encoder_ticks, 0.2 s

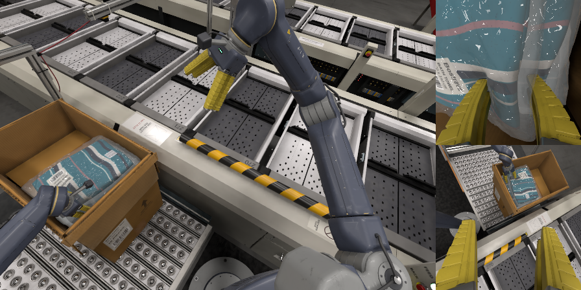R joints 102 14 -50 81 -117 123 -68, 562 45 641, 1 58 -81, 97 19 14, 110. L joints 79 80 -92 108 -137 80 -37, 534 571 167, 32 16 -94, -70 -63 -34, 71. Camera 124 141 1004, 55 -22 -81, -28 -96 7
3205,2203,1485,2967,716,3451,1276,110,2946,2955,1003,3277,489,2956,1622,71

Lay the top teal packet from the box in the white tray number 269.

3205,2202,1484,2966,715,3451,1275,110,2946,2956,1004,3276,491,2957,1619,61
